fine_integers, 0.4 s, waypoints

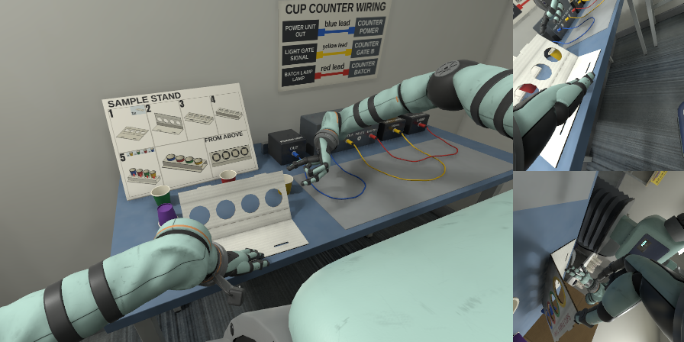R 516 -102 110, 6 95 -31, -100 5 -3, 41, tips 13 3 105, 12 76 105, 5 37 62. L 341 116 5, -14 -3 -99, -69 72 8, 25, tips 47 -87 62, 22 -120 81, 4 -129 85. Base. Camera 53 185 444, 80 -31 -51, -38 -93 -4
51625,-10242,10987,-14071,14471,9855,4093,1316,272,10478,1242,7600,10541,498,3651,6245,34111,11606,454,11265,-27769,-395,2455,4655,-8739,6246,2216,-12030,8123,381,-12878,8527,0,0,0

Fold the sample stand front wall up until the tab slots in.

51420,-9054,10679,-14074,14465,9849,4082,1321,254,10475,1215,7576,10529,499,3652,6256,33734,11638,524,11267,-27771,-391,2450,4672,-8775,6270,2214,-12033,8117,389,-12824,8551,1,-1,0
